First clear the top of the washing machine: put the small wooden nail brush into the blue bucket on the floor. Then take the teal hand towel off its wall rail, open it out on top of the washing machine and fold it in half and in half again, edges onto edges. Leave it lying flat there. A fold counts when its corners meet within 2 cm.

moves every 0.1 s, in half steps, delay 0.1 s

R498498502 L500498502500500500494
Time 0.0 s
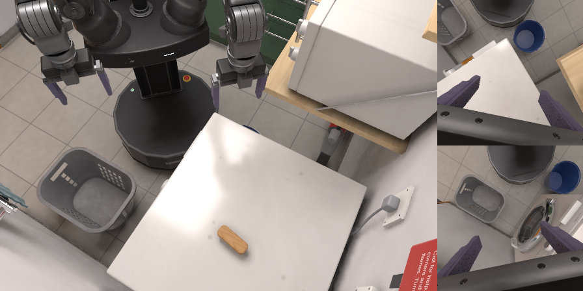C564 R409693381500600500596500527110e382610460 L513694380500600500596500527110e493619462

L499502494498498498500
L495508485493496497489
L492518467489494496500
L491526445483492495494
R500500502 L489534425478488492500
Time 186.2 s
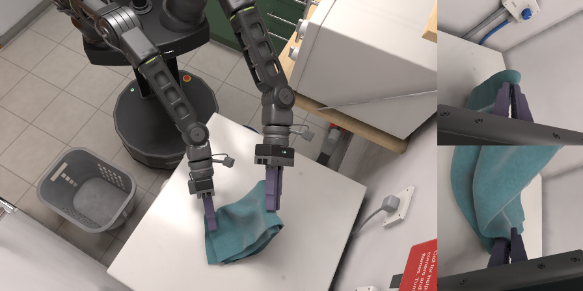C564 R497738301518553417503416446006e436664416 L533699304494538408434429475007e501640437

L498498502
hold
L496496503
R496494503500502498500 L490490502
R494490503499504496500 L482482501
R490484504499504496500 L474470500
R487478504499506496500 L465460500
R483474505499510494500 L457452497
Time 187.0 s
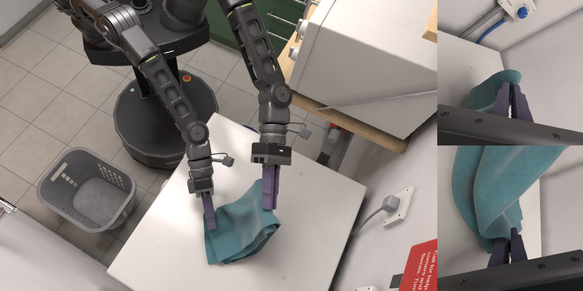C564 R496736301518553417500415447006e436663417 L530696304494538407434429475007e500638438

R481472505499512492500 L451450496
R478472504499512492500 L449450497
R477472506499512492500e503480516 L445452497
R474470504499512492500 L445452497
R470470505499510492500 L443454498498502502500
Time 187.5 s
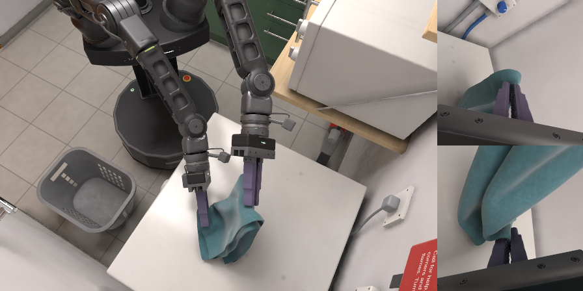C564 R491729301513550415489415448006e436656420 L517683302494538407434429475007e494631442

R466470504498512490500 L440456494499504504500e472492503
R464472504498512490500 L436460495499506506500e471496499
R460474503498512490500 L434462495497510509500e482498499
R458476503498512490500 L436464493496512511500e489502498
R454478502499512492500 L434470493494512513500e491504495
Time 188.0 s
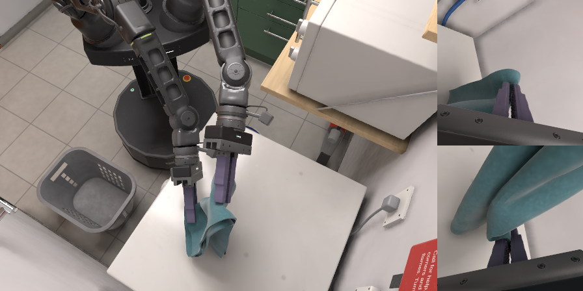C564 R482722302508548413476416451006e435649424 L500671300488536407436426480007e487628444

R449484499499510494500 L434476493496510513500e493506493
R447490497499506496500 L434482493496510511500e492508491
R444492495498506498500 L434488493496510511500
R442494496498506498500 L436492493496510511500
R444496495500504498500 L438492492498510511500
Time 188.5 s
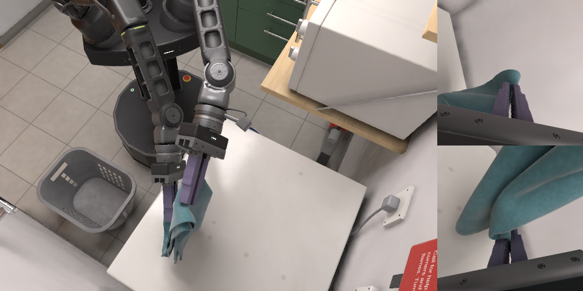C564 R468718301504547412468417455006e434643427 L482666298475530408444418488007e484629443

R449498497500504500500e498494502 L446494493498508511500
R457498497500504500500 L453496496497506509500
R471498499 L469496499499504504500
R482498501500502500529 L480496501499504504500
R492498501
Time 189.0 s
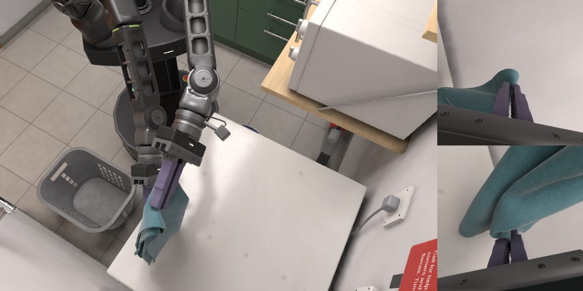C564 R456718299501547412466417456006e432640428 L468665295467527410450414493006e482631440

hold
L498498502
hold
hold
R499498504
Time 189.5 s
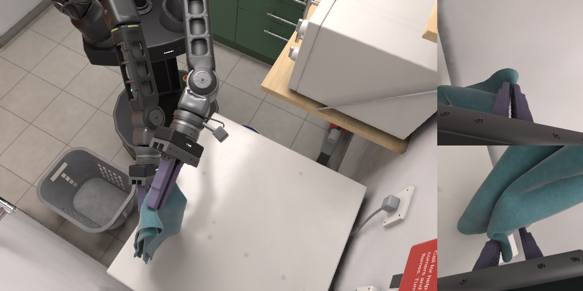C564 R455718299501547412466417456035e432640428 L467665295465526410451413494006e483632440

R498494511
R499490518
R499484531
R497478541
R496474547502500498500
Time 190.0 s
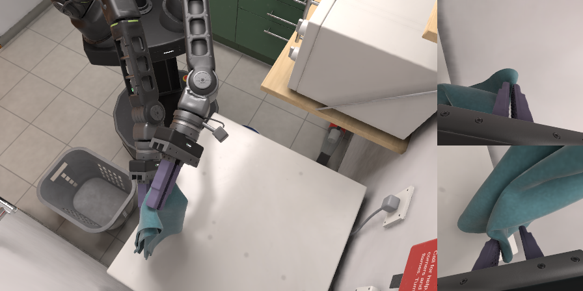C564 R455716303501547412466417456035e432637431 L467665295465526410451413494006e483632440

R492474548503500495500
R484480539508500488500
R476488528513498482500
R467496518520496474500
R459502511525494467500
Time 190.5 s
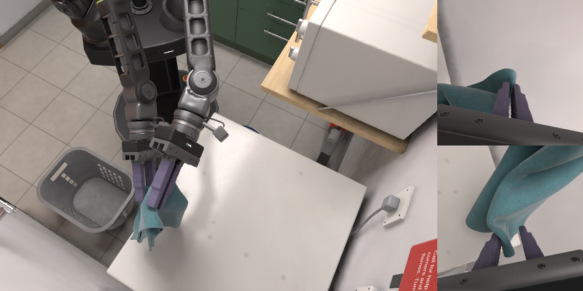C564 R452710314506551414459423451035e423626437 L467665295465526410451413494006e483632440

R457502507528494463500
R456500505528494461500
R456500505528494461500
R456498504528494461500
R458496503528494461500
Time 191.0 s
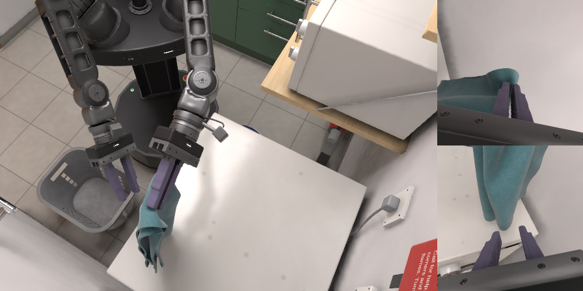C564 R441711316530565430441455433035e394619429 L467665295465526410451413494006e483632440

R458496505528494463500
R464496504524494465500
R470496503520496472500
R478496504513496482500
R489496504508498488500
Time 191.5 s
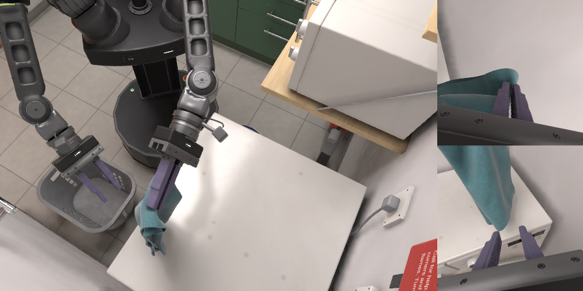C564 R430710316555566448435493424035e381622424 L467665295465526410451413494006e483632440

R496498503
R498500502500500498500
hold
R500498502
hold
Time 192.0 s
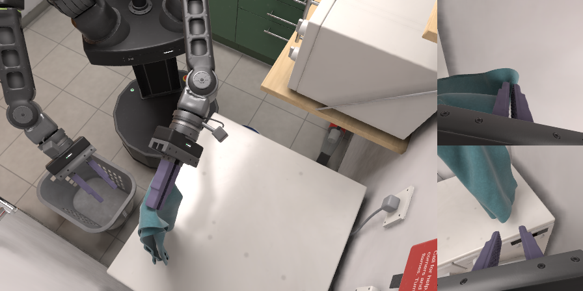C564 R429710317559564451436500423035e379623423 L467665295465526410451413494006e483632440

hold
R504498501 L503496504
hold
L503498504
hold
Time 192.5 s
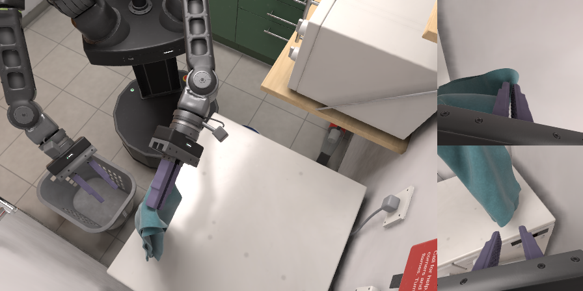C564 R429710316559564451436500423035e379623423 L467665295465526410450413494006e483632440

hold
hold
hold
hold
hold
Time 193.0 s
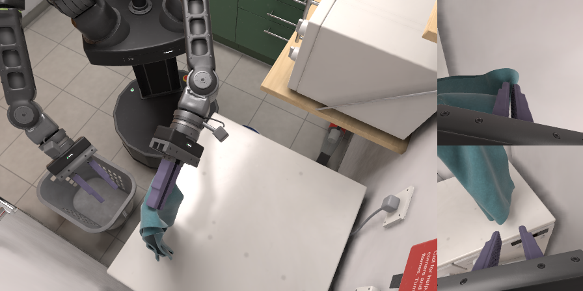C564 R429710316559564451436500423035e379623423 L467665295465526410451413494006e483631440

hold
hold
hold
hold
hold
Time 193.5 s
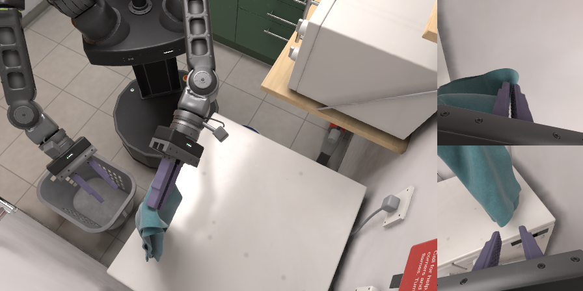C564 R429710316559564451436500423035e379623423 L467665295465526410451413494006e483632440

hold
hold
hold
hold
hold
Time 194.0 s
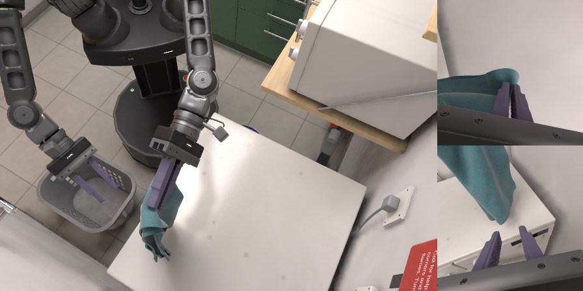C564 R429710316559564451436500423035e379623423 L467665295465526410451413494006e483632440

hold
hold
hold
hold
hold
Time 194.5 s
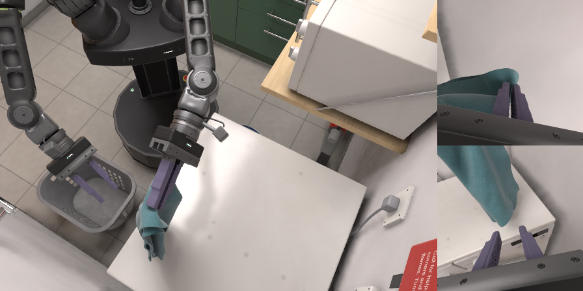C564 R429710316559564451436500423035e379623423 L467665295465526410451413494006e483632440

hold
hold
hold
hold
hold
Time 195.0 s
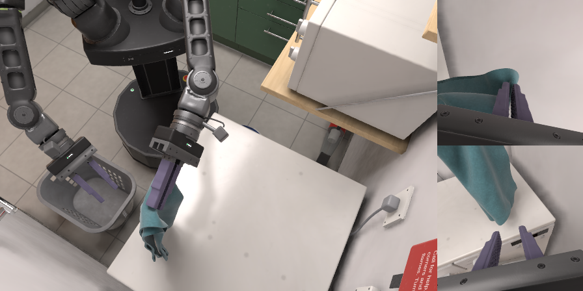C564 R429710316559564451436500423035e379623423 L467665295465526410451413494006e483632440

hold
hold
hold
hold
hold
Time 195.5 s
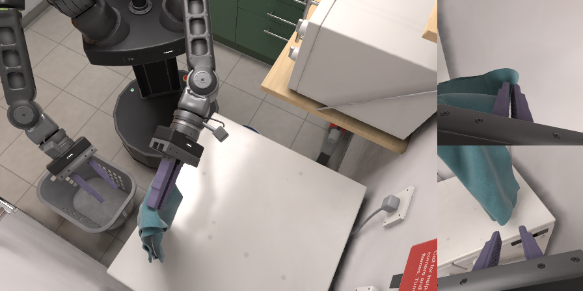C564 R429710316559564451436500423035e379623423 L467665295465526410451413494006e483632440

hold
hold
hold
hold
hold
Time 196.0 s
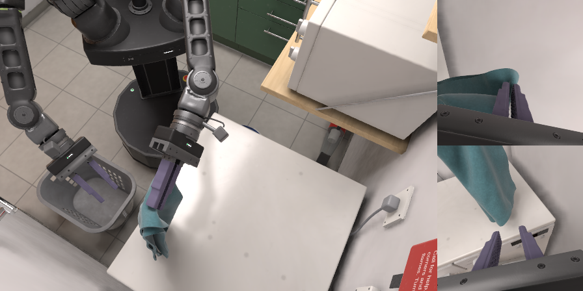C564 R429710316559564451436500423035e379623423 L467665295465526410451413494006e483632440

hold
hold
hold
hold
hold
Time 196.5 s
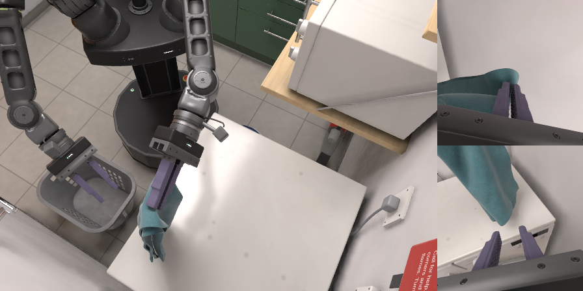C564 R429710316559564451436500423035e379623423 L467665295465526410451413494006e483632440

hold
hold
hold
L505502503
L507510503
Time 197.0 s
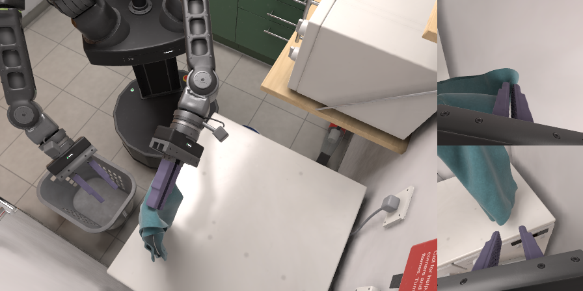C564 R429710316559564451436500423035e379623423 L467665295465526410451413494006e483632440

L511520504
L517526505
L528528507
L534530510
L540526511
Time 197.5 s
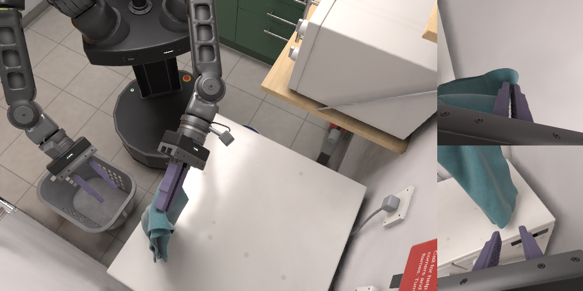C564 R429710316559564451436500423035e379623423 L472671296466526410450413494006e486633439

L542518511
L547516512500498500500e512506498
L549514512500496500500
L549510512500496500500
L551510512500496500500
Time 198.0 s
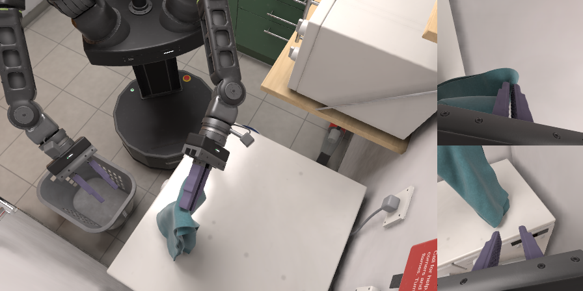C564 R429710316559564451436500423035e379623423 L484678298467526409451413493006e490633440

L544508511500496500500
L538508510500496500500
L526504508
L517502505500498500500
hold
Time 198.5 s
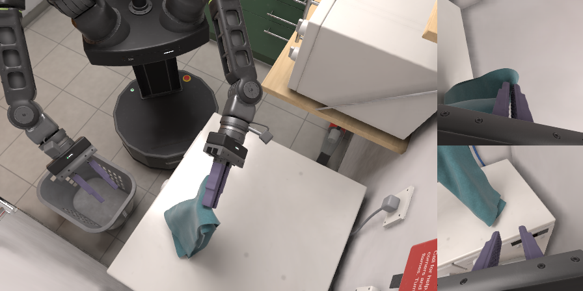C564 R429710316559564451436500423035e379623423 L495680300470527408450414491006e495634440

hold
hold
hold
hold
hold
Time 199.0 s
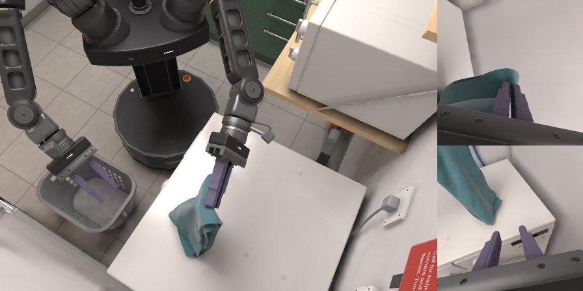C564 R429710316559564451436500423035e379623423 L496681300471527408450414491006e495634440

hold
hold
hold
hold
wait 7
R512502500502500500490
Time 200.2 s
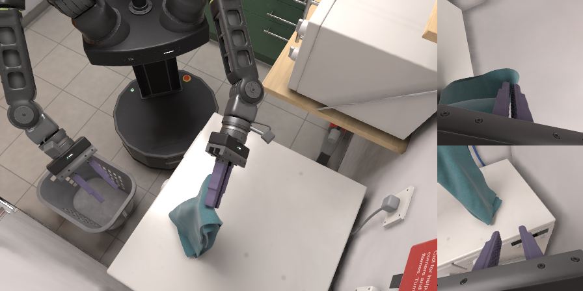C564 R429710316559564451436500423035e379623423 L496681300471527408450414491006e495633440

R524506498502502502481
R542512495501504504500
R559516492503506504474
R575522489505506503500
R583526488503508504485
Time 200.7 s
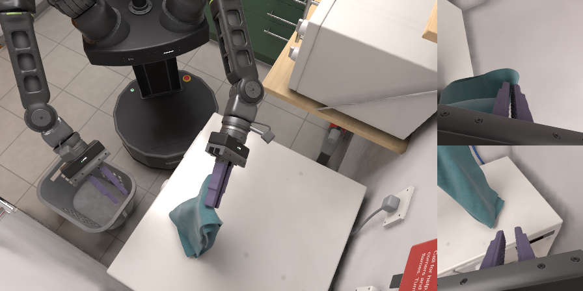C564 R438713315556566451434500425015e385625421 L496680300471527408450414491006e495633440

R587528487503508504500
R585526487503508504500
R577528487503508504500
R569530488503506504500
R557532490
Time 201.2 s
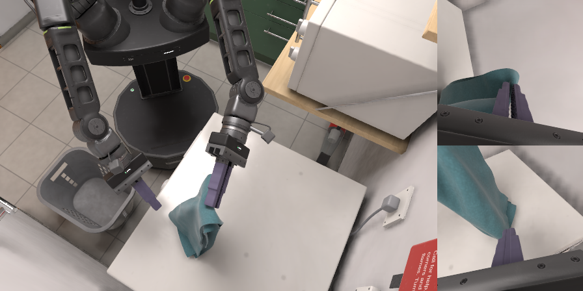C564 R461722310550570450429501430000e404633416 L496681300471527408450414491006e495633440

R547534492
R535534492
R525530494
R516528497
R510526500
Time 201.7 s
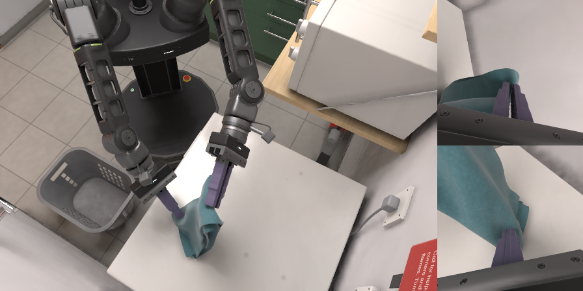C564 R474731308549571450428500431000e414643412 L496681300471527408450414491006e495633440

R506524501
R502516502
R502512502
R500508502
hold
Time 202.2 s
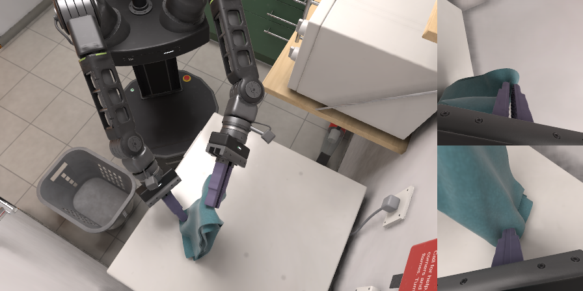C564 R476738307549571449428500431000e415647410 L496680300471527408450414491006e495633440

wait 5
R498498502
hold
hold
R500500502
R505504503
R507506505
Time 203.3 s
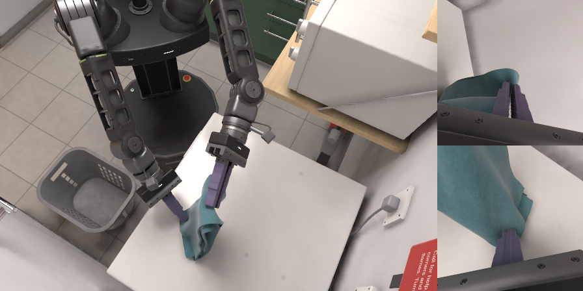C564 R476738307549571449428500431000e415647410 L496681300471527408450414491006e495633440

hold
R500498502
R498498502
R498500502
hold
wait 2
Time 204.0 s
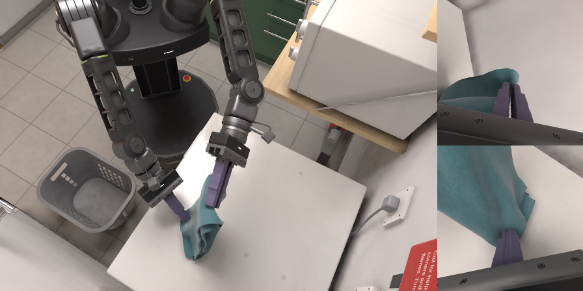C564 R477739308549571449428500431000e415648410 L496681300471527408450414491006e495633440

L505502503
R498500502 L511506504
L517512505
R498502502 L523518506
L530526507
L534528506
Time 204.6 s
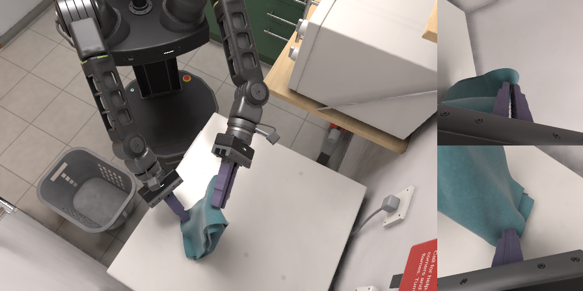C564 R477740308549571449428500431000e415648410 L500684301471527408451414491006e497635440

L536530508500498498500e508518488
R500500502 L536530508499498496500
R498500502 L534532508501498496500
L536534508501498494500
R498500502 L534532506501498494500
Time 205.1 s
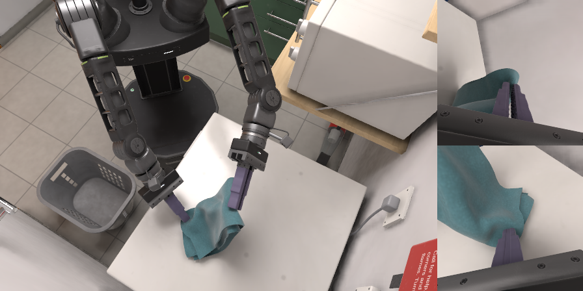C564 R477740308549571449428500431000e415648410 L510693303472528408448415490006e500639438

L534532506501496494500
R498502502 L532534509503496491500
L532536509502496489500
L530536507502496489500
L528536507502494489500
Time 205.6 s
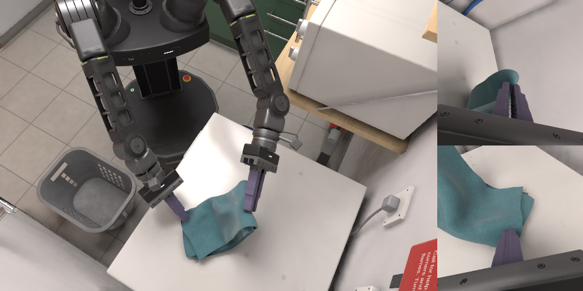C564 R477740308549571449428500431000e415648409 L520703304477531408443419487006e503643436

L526534508502494489500
R498500502 L521528506502496489500e496514489
L515520504
L505512503501498496500
L505504503
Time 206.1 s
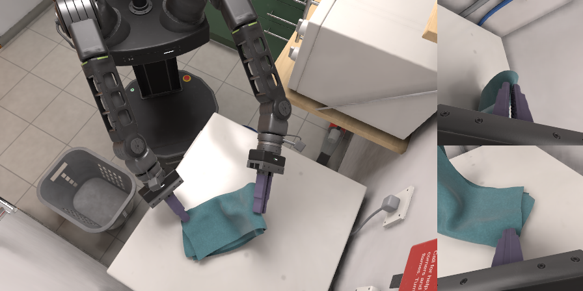C564 R477740308549571449428500431000e415648409 L526712305483535408437425483006e503646434

R498500502
hold
hold
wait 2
L496498501
hold
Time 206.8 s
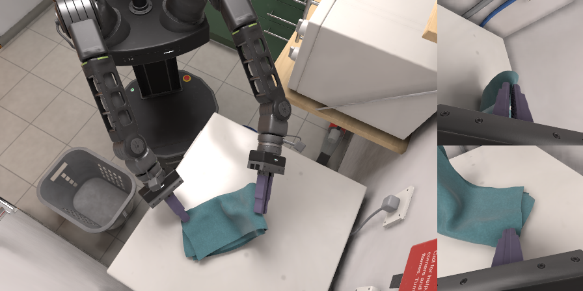C564 R477740308549571449428500431000e415648409 L527713305485535408436425482006e503646434

hold
hold
L501500504500500498500
L505506503501498496500
L511514504503498493500
L513520504503498491500
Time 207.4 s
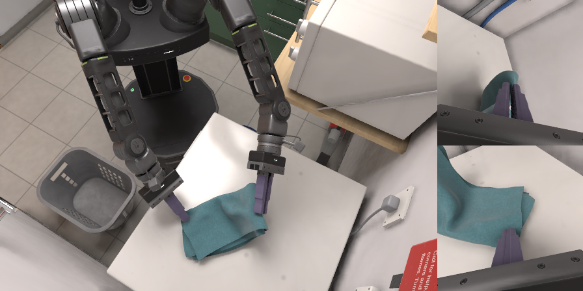C564 R477740308549571449428500431000e415648409 L527713305486536408435426481006e503646434

L519526505504496489500
L521530506506496489500
L519532507506496487500
L517530505506498485500
L515530504506498485500
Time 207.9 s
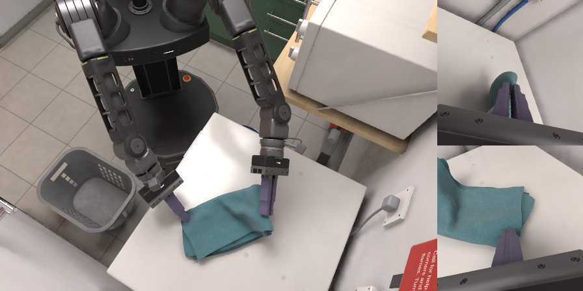C564 R477740308549571449428500431000e415648409 L533721306492541409428434477006e503649432

L515530504506498487500
L513530504507500485500e490520488
L511530504507500485500e487520486
L507524503506500487500
L507520503506500489500
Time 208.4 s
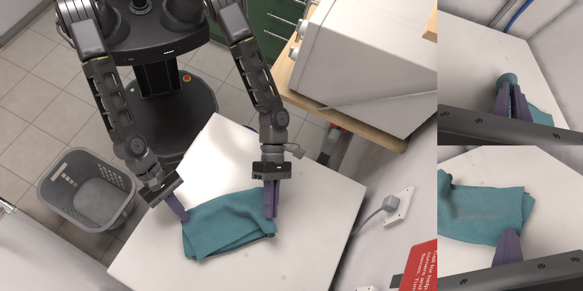C564 R477740308549571449428500431000e415648409 L537730307498547412420446473006e501653429

L505514503505500491500
L503508504503498493500
L500504502
hold
hold
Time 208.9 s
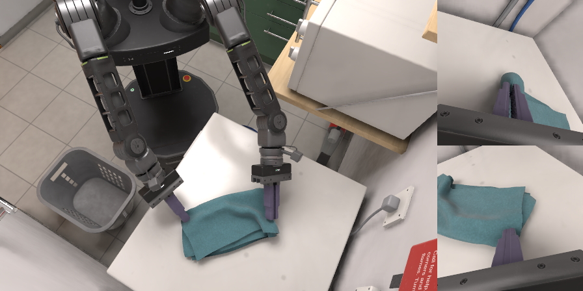C564 R477740308549571449428500431000e415648409 L538734307502551414417453470006e500655428

hold
L498496502
L498492500498500502500
L498486498497502505500
L499480496497502507500
L497476494495500509500
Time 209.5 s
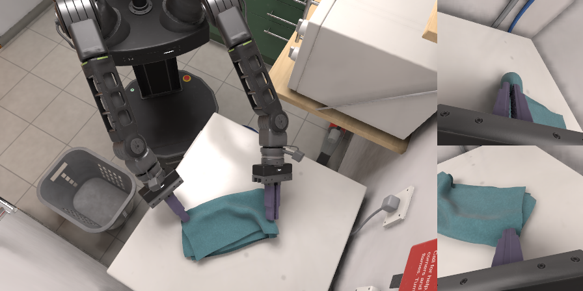C564 R477740308549571449428500431000e415648409 L538732306500549413418451472006e501655429

L497474492495500509500
L500476490
L503480491500500498500
L503486493503500493500
L503490493505500491500
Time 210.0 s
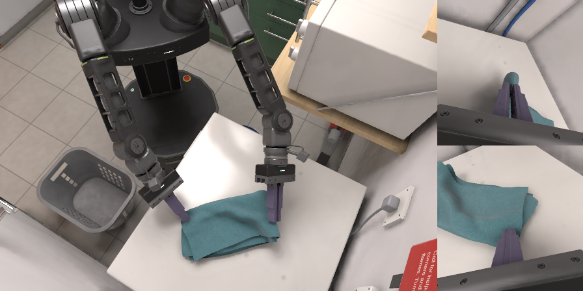C564 R477740308549571449428500431000e415648409 L538727304499548412420447472006e502655429

L501496494503500491500
L500498498503498493500
L500496500501498496500
L500496500500500498500
L500498502
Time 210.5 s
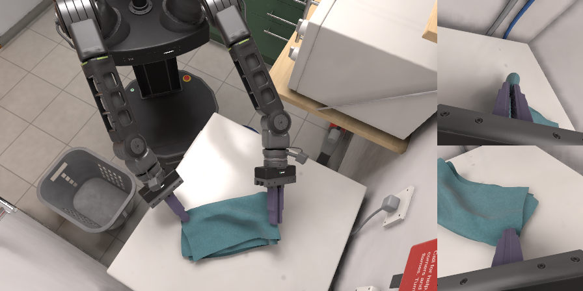C564 R477740308549571449428500431000e415648409 L539726302502550414417453471006e501655428

hold
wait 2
R496494503
R495484507498502500510 L498494502
R492470512498502498506 L499490504
R490458514497500496510 L497484507
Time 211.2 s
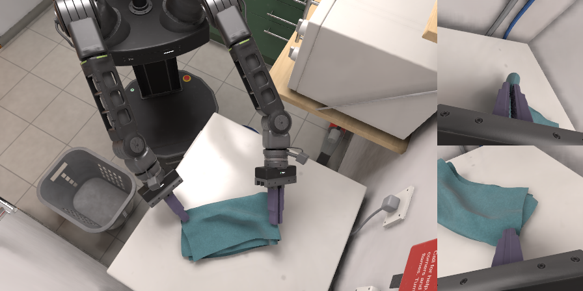C564 R477739308549571449428500431000e414647410 L539726302502550414417453471006e501655428

R492454522495502495500 L495474507
R493454530493504495508 L493464505
R494460536493504495500 L489456508
R497472539493504493500 L487450508e481476507
R499476541493504493507 L487444506
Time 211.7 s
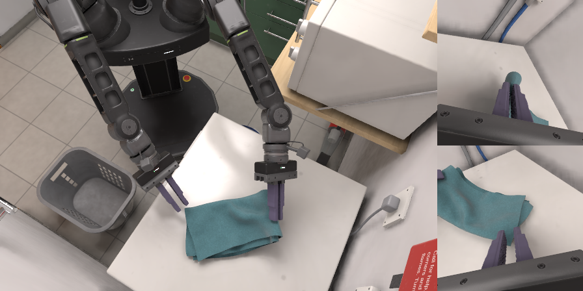C564 R475728315550566444426500433018e404636413 L538718303502550414417453471006e499650431

R499472543493504493500e409510481 L483438505
R510472545490504491506e435510487 L481432507
R519478539490506491500e457516487 L479430510498502502500
R524484532490506491507e477520486 L477428506497502505500
R529492526490504491500e493522485 L476428504495502507500
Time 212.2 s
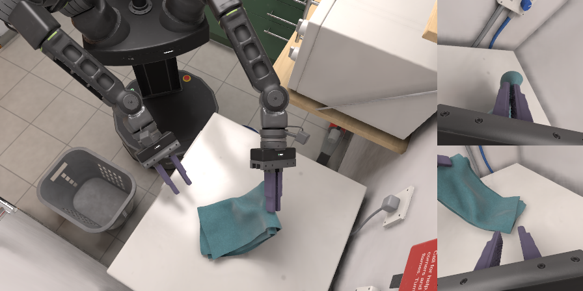C564 R477721326551557436422499437031e381637409 L533701304501550413417452472006e494640435

R532496521490504491504e505524483 L472428503495504507500
R534498519492506491500e511526484 L472430505495504507500
R534498519493506493500e517526483 L472428505493502507500
R535500516491506493500e522526484 L474430502495502507500
R536500510491506493500 L478434502497502505500
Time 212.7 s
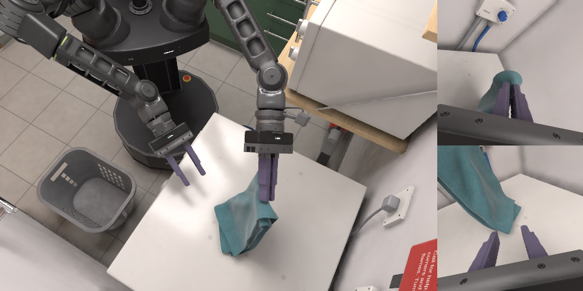C564 R485720331551548429419500441042e382643405 L526681305496545411420445476006e491633440

R535502504491506495500 L482438501
R535500504491504495500 L484440501498502500500
R531502503493504495500 L486450500
R525502502495504495500 L488460500
R516500499495502497500 L492472499
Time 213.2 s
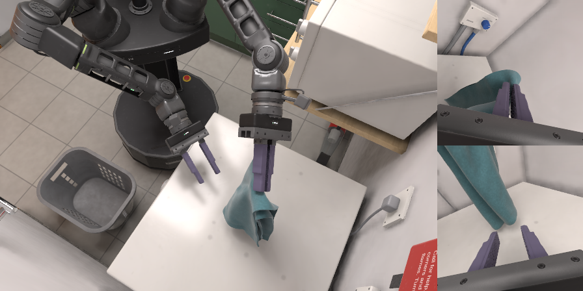C564 R495721332550540423416500445042e391650402 L522665305494544410421443478006e488630442

R508498501 L496482501
hold
hold
hold
hold
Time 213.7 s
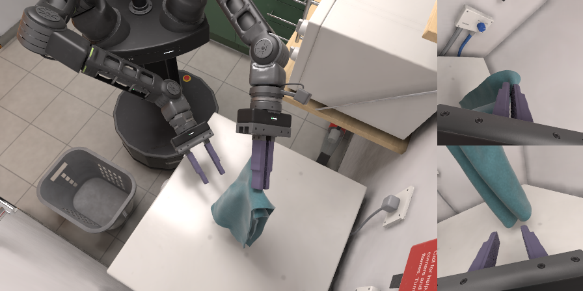C564 R498721332550538422416500446042e393652401 L521661304494544410421443478006e488630442

hold
hold
hold
hold
hold
